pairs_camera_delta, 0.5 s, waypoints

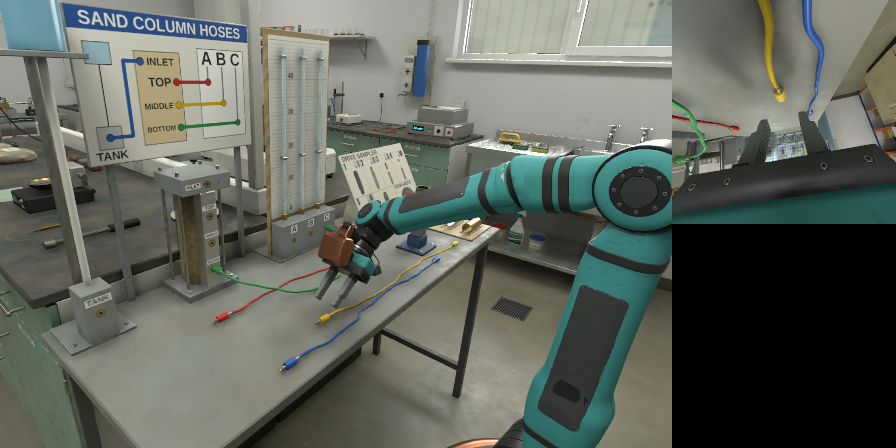R -19 170 932, -53 79 -31, 75 27 -61, 41. Base. Camera 1371, 4 -93 -36

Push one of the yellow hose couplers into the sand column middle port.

position x=-4 y=+43 z=+13 rotation rx=-0.1 ry=+1.2 rz=+0.4 | base forward=+0 left=+0 turn_left=+0.0
